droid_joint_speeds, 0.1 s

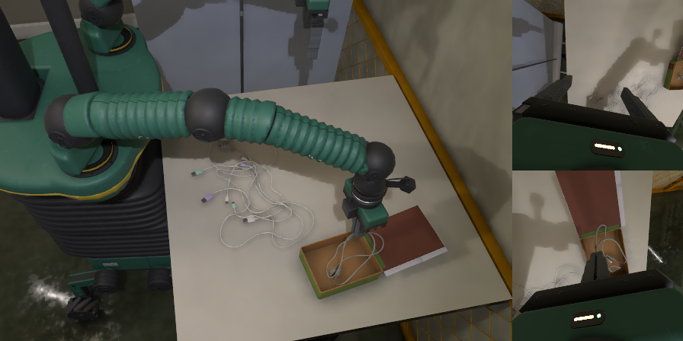R joints 18 65 9 44 -8 66 -26, 666 -354 902, 8 -1 -100, 25 -97 3, 2. L joints -12 39 0 55 0 86 12, 584 82 1103, 0 0 -100, 0 -100 0, 110. Torso joints 630. Base. Camera 389 -831 1809, 5 59 -81, 100 -6 2

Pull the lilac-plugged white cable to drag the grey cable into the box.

[0.01, 0.24, 0.07, 0.15, -0.15, -0.19, -0.67, 1.00, 0.00, 0.02, 0.00, -0.02, 0.00, 0.01, 0.00, 0.00, 0.000, 0.000, 0.000, 0.00]
